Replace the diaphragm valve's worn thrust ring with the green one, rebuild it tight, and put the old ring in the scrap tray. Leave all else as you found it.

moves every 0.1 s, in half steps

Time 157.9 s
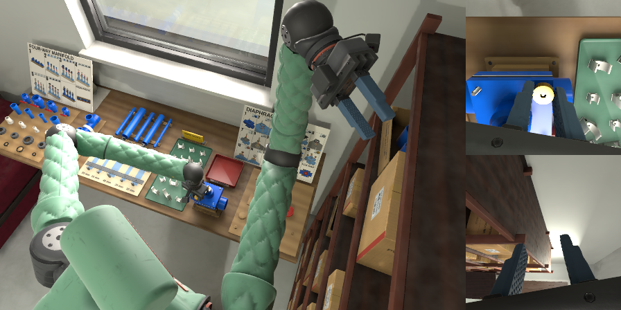C557 R559592326541513410519402495040e543708387 L465839416500600500411500546024e345749429

L502498498500384500500
L503498496500384500500e496532487
L501498496502386500500
L500498498500384500500
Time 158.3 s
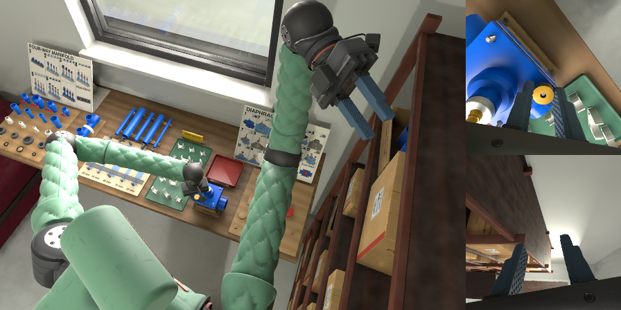C557 R559592326541513410519402495040e543708387 L465839416500600500407500464024e343755425

L500498498500390500500e497532485
L501498496500434500500
L501498496500476500500
hold
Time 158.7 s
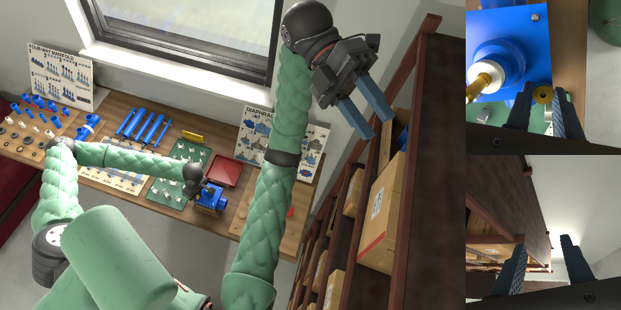C557 R559592326541513410519402495040e543708387 L465839416500600500437500422024e342759423

hold
L501498496500502500514
L501498496500502500507
hold
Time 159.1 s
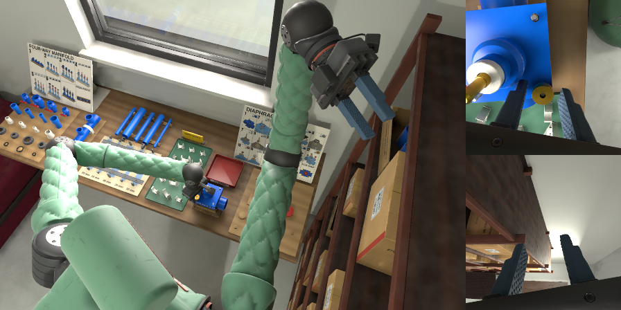C557 R559592326541513410519402495040e543708387 L465839416500600500437500422036e342759423

hold
L500496498500508500500
L500496498500546500500
L502496498502588500500e513476517
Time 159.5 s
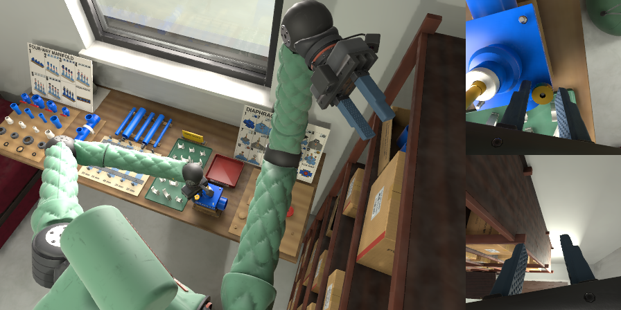C557 R559592326541513410519402495040e543708387 L465839416500600500427500432031e342758423

L502498498502610500500
L500498498500616500500
L501496496500614502500e515468519
L500496498500618500500
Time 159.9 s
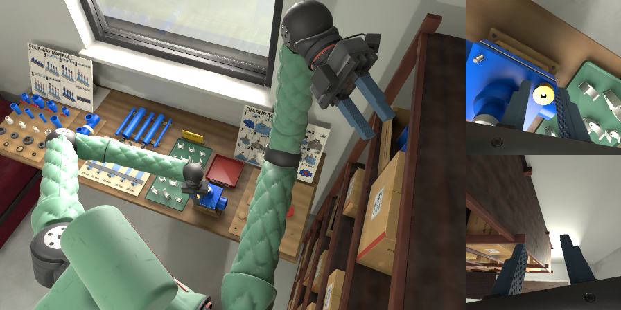C557 R559592326541513410519402495040e543708387 L466839416500600500402500519031e344752427

L500496498500618500500e517468518
L498498498500614500500
L501496496500618500500e519466518
L501498496500614500500
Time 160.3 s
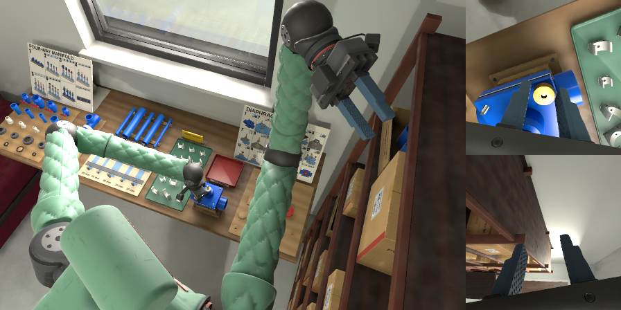C557 R559592326541513410519402495040e543708387 L465839416500600500450500586031e347745430

L502496498500616500500e521466518
L500496498500616500500
L500496498500616500500
L501498496500614500500e522470514
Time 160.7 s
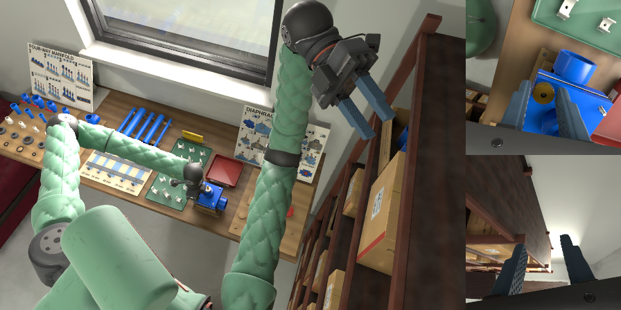C557 R559592326541513410519402495040e543708387 L465839416500600500532500595031e349738433

L503496496500616500500
L500496498502616500500e526466515
L500498498500618500500
L500496498500616502500
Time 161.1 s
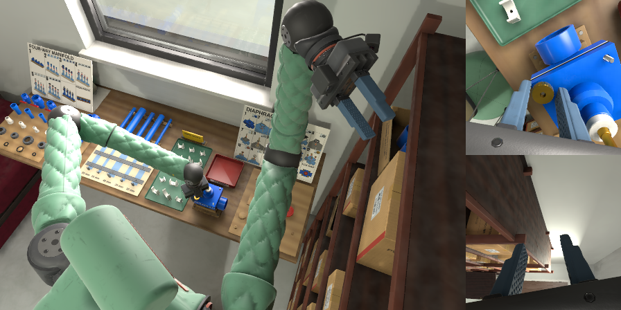C557 R559592326541513410519402495040e543708387 L465839416500600500593500538031e353730436

L501496496500614502500e530468514
L501496496500614500500
L500496498500616500500e528462514
L498498498500614500500
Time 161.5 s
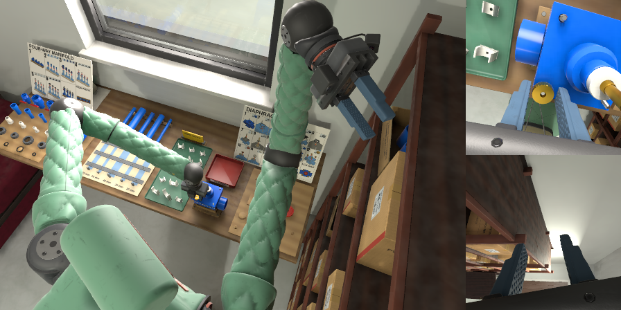C557 R559592326541513410519402495040e542708387 L465839416500600500590500456031e358723439

L500496498500618500500
L501496496500616500500e535466511
L503496496502612500484
L502496498502578500500
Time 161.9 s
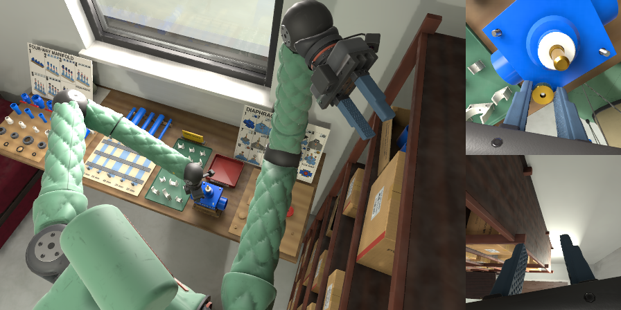C557 R559592326541513410519402495040e542708387 L465839416501600500530500404024e363714441

L501498496500532502500
hold
L501498496500496500500
L501498496500460500500
